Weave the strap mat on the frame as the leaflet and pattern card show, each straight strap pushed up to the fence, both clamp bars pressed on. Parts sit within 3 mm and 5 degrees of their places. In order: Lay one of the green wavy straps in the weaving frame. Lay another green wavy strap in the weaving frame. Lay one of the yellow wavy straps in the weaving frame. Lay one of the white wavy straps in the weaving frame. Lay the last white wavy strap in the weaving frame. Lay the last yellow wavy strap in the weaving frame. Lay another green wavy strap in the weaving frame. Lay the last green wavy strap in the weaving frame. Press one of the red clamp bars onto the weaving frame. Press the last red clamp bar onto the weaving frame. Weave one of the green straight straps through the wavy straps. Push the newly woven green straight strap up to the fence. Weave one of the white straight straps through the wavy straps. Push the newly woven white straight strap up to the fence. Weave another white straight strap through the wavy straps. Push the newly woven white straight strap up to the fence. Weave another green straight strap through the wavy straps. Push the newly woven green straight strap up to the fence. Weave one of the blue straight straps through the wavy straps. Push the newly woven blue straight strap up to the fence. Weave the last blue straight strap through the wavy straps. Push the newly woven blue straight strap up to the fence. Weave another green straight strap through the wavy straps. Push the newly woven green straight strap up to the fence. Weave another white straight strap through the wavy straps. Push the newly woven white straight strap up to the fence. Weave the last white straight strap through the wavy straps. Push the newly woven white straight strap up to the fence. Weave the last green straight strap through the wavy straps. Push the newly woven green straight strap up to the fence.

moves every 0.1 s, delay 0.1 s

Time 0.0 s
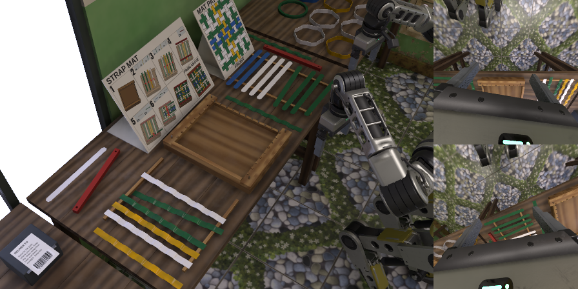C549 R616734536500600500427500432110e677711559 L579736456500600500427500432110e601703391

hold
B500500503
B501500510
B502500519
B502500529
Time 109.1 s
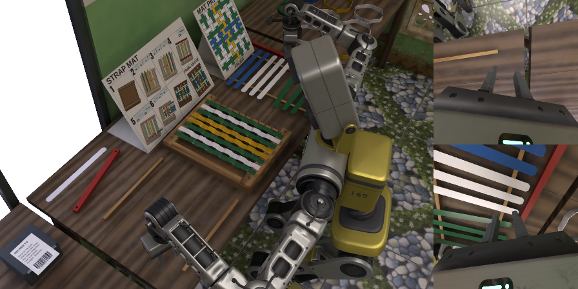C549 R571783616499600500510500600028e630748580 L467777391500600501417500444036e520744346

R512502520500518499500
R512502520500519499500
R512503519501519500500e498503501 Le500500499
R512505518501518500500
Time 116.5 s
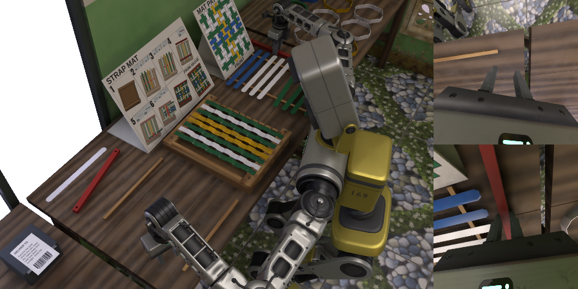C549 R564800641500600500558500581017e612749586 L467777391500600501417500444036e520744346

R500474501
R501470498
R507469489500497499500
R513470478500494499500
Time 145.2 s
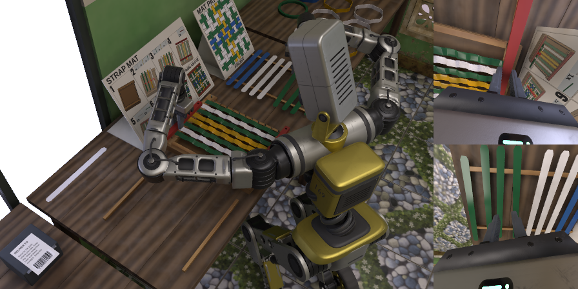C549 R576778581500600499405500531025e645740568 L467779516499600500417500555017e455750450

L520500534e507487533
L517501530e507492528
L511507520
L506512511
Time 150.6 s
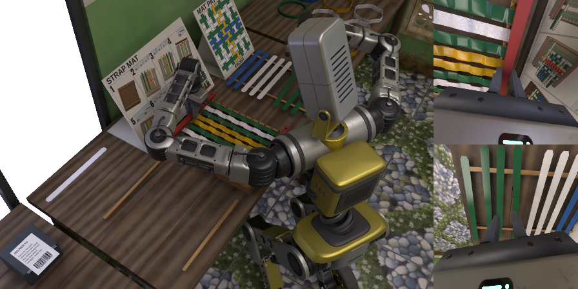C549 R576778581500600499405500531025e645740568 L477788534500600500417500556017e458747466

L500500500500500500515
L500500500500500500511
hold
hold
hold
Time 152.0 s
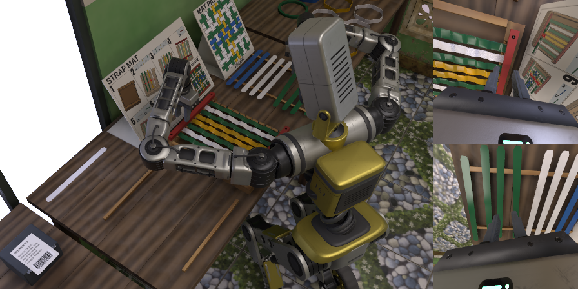C549 R576778581500600499405500531025e645740568 L468779521500600501417499556028e455745455

L475502462
L475502462
L474502462
L473503462
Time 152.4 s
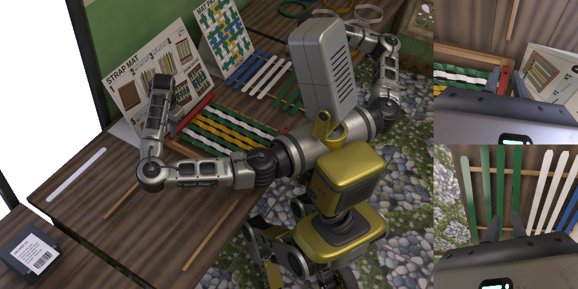C549 R576778581500600499405500531025e645740568 L458780504500600501417499556028e455747437

L474503462
R501500500 L474502463
R507501502500501500500 L474501463
R514502504500503500500 L473501462
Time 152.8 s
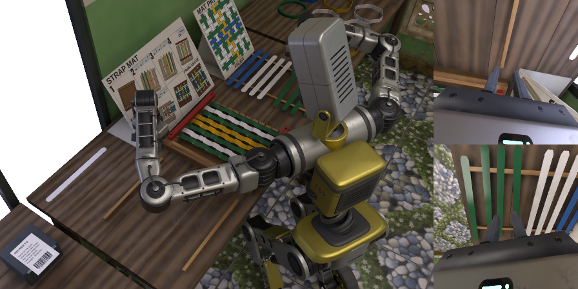C549 R577779581500600499405500531025e646740568 L446781487500600501417500556028e458747421

R521502506500505500500 L470502467
R526503508500506500500 L465504475
R531505511500507500500 L461507490
R534506512501507500500 L459510504
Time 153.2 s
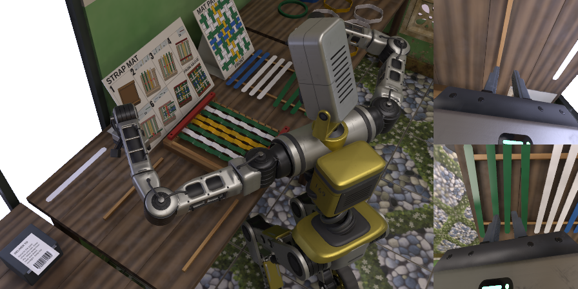C549 R587780584500600499408500538025e653741566 L432782474500600501417500556028e462747411

R535506512501508500500 L460510518
R536506512500508499500 L462509526
R536506511500508499500e513503492 L463509528e488499543
R536506510500508500500e524502484 L463509527e491498545
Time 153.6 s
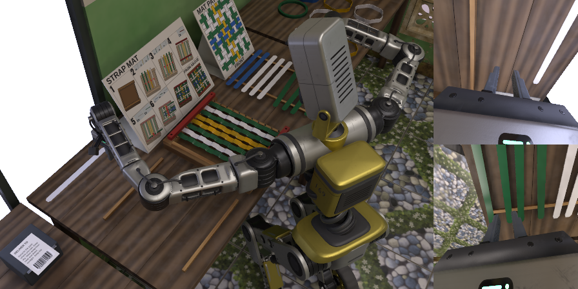C549 R602782590500600500413500549025e665744560 L415787482501600500417500556028e458748423

R536507510500508500500 L464507528e494496550
R534508510500507500500 L466506529
R525512507500505500500 L471507526
R515517504501503500500 L477511520
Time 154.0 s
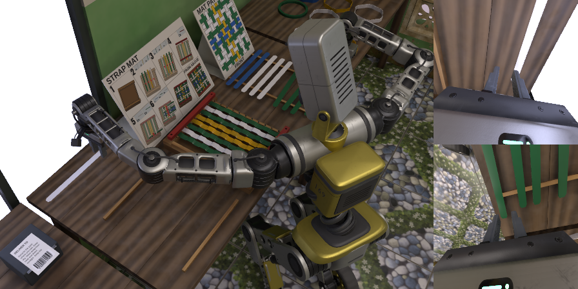C549 R617786594500600500419500558025e674745554 L400790493501600500417501556028e455747445

R507519502 L484514513
R503517501 L492517507
R501512500 L497515502
hold
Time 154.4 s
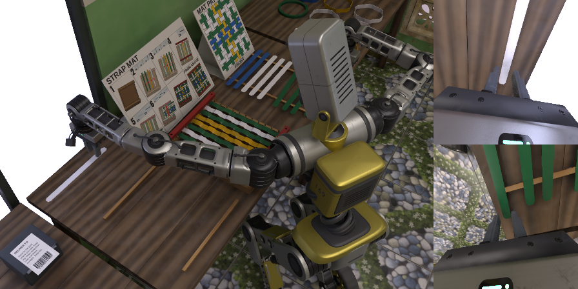C549 R620793595500600501420500559025e677747552 L394797497500600500417500556028e456747461

R500501500 L500501501
hold
hold
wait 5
R500502500499500500500
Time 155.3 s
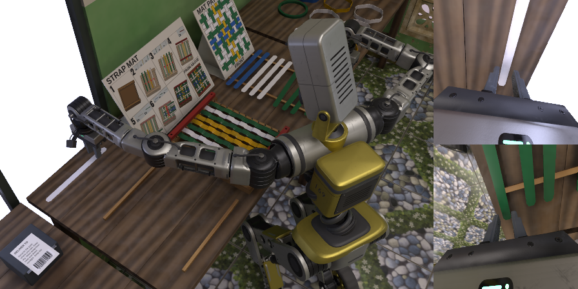C549 R620794595500600501420500559025e677748551 L394797497500600500417500556028e456748460

R500504500
R500507500
R500508500
R500508500
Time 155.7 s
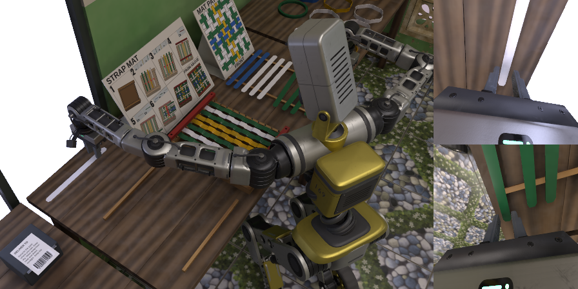C549 R620796595500600500420500559025e677748552 L394797497500600500417500556028e456748460

R500507500500501501500
R500505500
R500503499500500500500
hold
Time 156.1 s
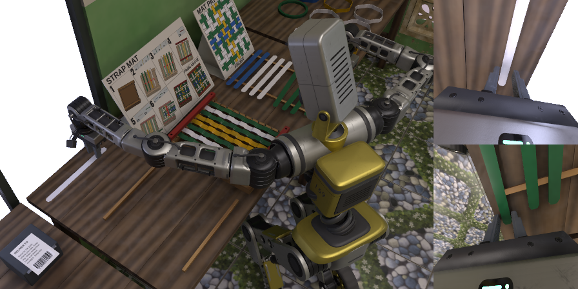C549 R620799595499600500420500560025e678749551 L394797497500600500417500556028e456748460

R500501500
hold
hold
R500500500500500500489
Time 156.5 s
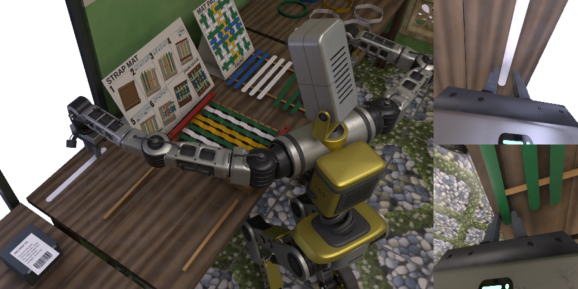C549 R620799594500600500420500560025e678749551 L394797497500600500417500556028e456748460

hold
hold
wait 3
R500494500
R498487500
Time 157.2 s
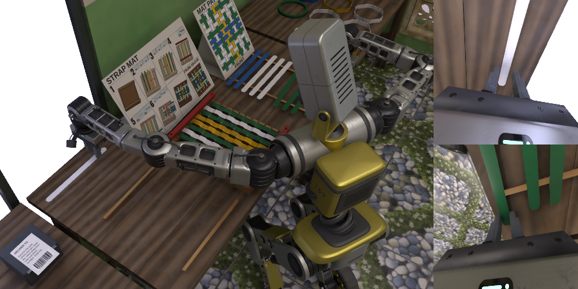C549 R620799594500600500420500560018e678749551 L394797497500600500417500556028e456748460

R493482498
R486482494500499500500
R475486489
R467491485500498500500e483493513
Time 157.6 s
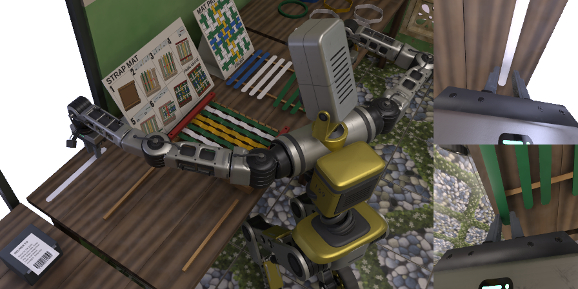C549 R617792593500600500420500560018e676748553 L394797497500600500417500556028e456748460

R464494483
R465496483499498500500
R467498482
R469499481500499500500
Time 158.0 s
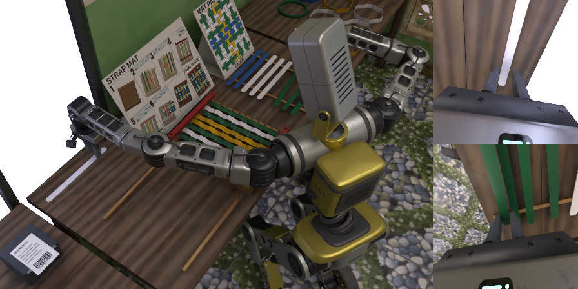C549 R602789586500600500418500557018e668745559 L394797497500600500417500556028e456748460

R474500479
R479501478
R486501481
R491501486
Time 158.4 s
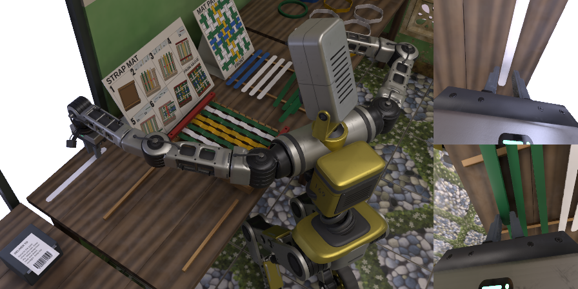C549 R591789579500600500418500557018e660745563 L394797497500600500417500556028e456748460

R496501493
hold
hold
R500500500
hold
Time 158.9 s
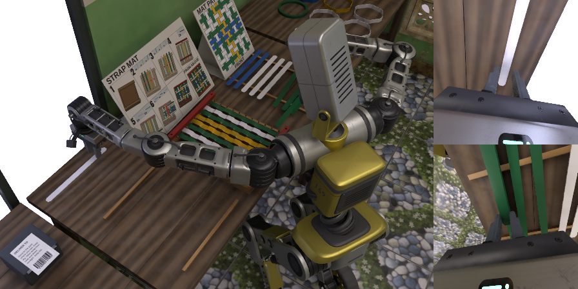C549 R588790574500600500418500557018e659745563 L394797497500600500417500556028e456748460

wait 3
R498501498500499500500
R497501496
R497501495
R497502495
R496502495
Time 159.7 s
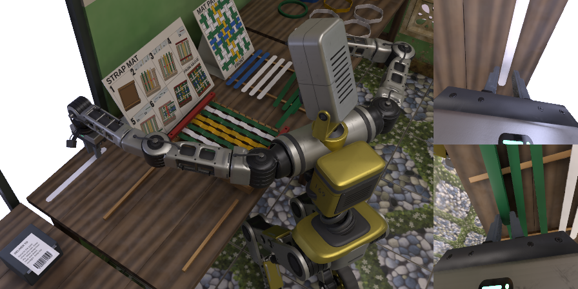C549 R587790572500600500417500556018e658745564 L394797497500600500417500556028e456748460

R496502496
R498501497
hold
hold
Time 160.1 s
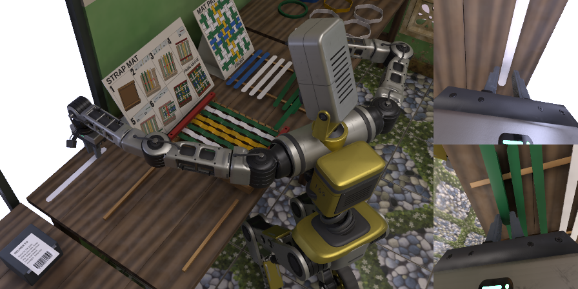C549 R586791571500600500417500556018e657745564 L394797497500600500417500556028e456748460

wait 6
R499500499
R498501498
R497501496500499500500
R496501495
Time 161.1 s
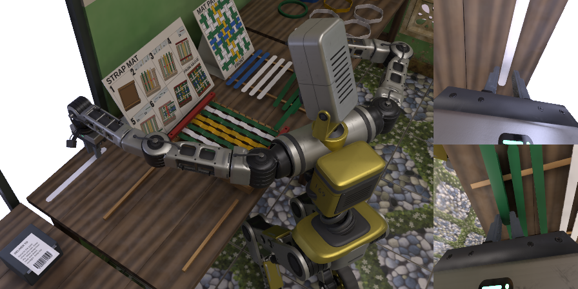C549 R585791570500600500417500556018e657746564 L394797497500600500417500556028e456748460

R496501495
R497500495
R497500495
R497500496
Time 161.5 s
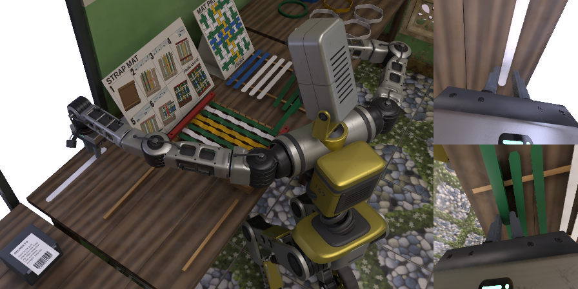C549 R584791568500600500417500555018e655746565 L394797497500600500417500556028e456748460

R497500496
R497500495
R497499495
R497499495
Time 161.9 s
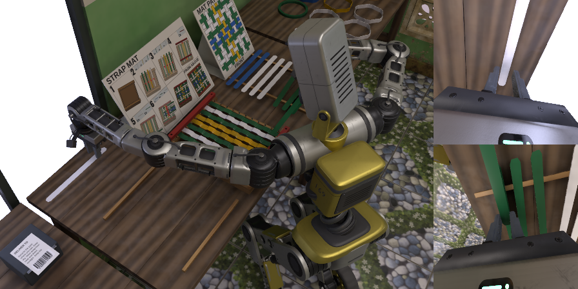C549 R583791566500600500417500555018e654746565 L394797497500600500417500556028e456748460

R497500495
R497500495
R497500495
R496500495
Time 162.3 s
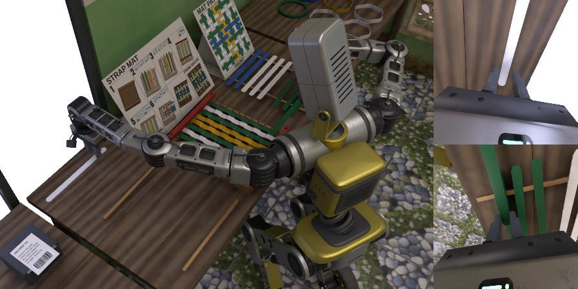C549 R581791564500600500417500555018e653745566 L394797497500600500417500556028e456748460

R496501495
R496501495
R497500495
R497500495
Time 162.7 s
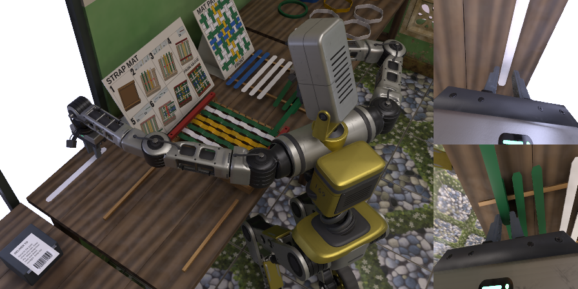C549 R580791561500600500417500555018e651745567 L394797497500600500417500556028e456748460

R497500495
R497500496
R497500496e498497501
R497500495e498496501
